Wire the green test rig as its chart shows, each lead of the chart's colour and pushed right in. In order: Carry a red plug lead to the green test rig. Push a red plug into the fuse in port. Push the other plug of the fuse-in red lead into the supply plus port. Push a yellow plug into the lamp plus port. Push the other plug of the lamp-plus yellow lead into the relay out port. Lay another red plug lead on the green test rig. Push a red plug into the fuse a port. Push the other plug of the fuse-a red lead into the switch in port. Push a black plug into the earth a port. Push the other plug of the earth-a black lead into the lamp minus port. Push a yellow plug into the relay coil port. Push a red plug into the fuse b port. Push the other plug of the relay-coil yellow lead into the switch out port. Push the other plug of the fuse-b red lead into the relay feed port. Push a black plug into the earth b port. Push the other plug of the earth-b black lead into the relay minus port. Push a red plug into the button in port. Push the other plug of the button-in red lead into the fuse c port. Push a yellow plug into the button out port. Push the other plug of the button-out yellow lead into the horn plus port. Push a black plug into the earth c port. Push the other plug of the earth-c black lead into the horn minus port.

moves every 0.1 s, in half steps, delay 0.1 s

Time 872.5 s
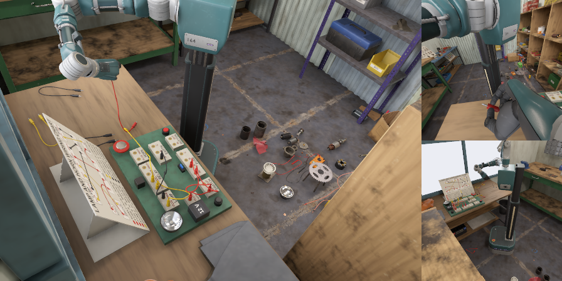C548 R424690511480569569596500527001t518535606i519556608m507545563r490543556l478542551e386645543

R505468509500504500500
R504478505
R503490503
hold
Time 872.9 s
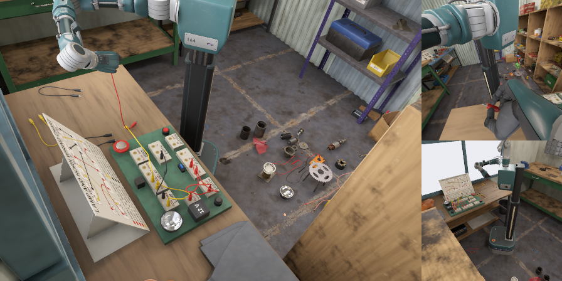C548 R425684512482570569597500525001t518535606i519556608m507545563r490543556l478542551e386643545

hold
hold
R503494501e498490501
R503486501
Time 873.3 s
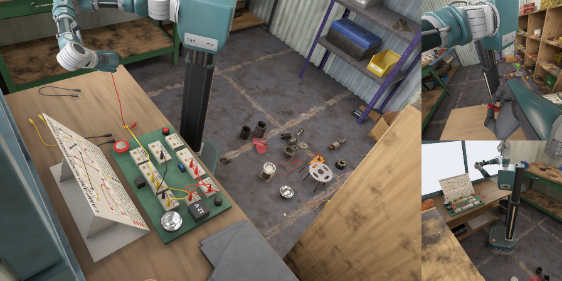C548 R425684512482570570597500525001t518535606i519556608m507545563r490543556l478542551e386643545

R503476501500502500500
R504470501
R504464499501504502500
R502460499
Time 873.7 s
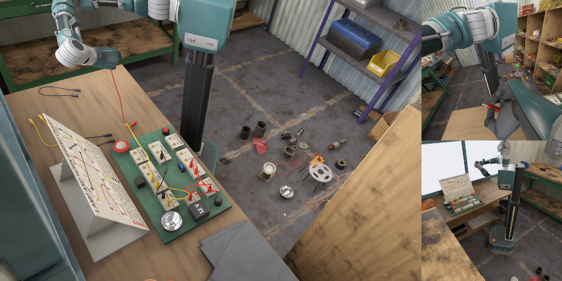C548 R425680512483569570597500524001t518535606i519556608m507545563r490543556l478542551e386640545

R502460499500502500500
R501462497500502500500e504446501
R501464497500504500500e504448501
R501460496500506500500e505456502
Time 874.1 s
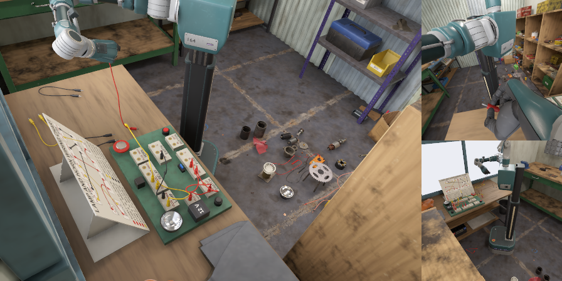C548 R425672511484569570598500522001t518535606i519556608m507545563r490543556l478542551e386630545

R504462494
R508468491500504500500e504476494
R508468487500504500500
R509468484501506502500
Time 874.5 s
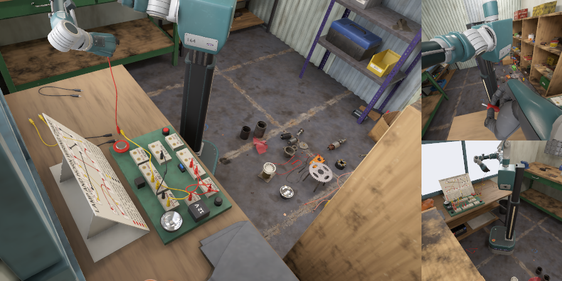C548 R425665510486569571598500519001t518535606i519556608m507545563r490543556l478542551e387625545

R511470482e506480487
R513472481500504500500
R512478485
R509484490500502500500
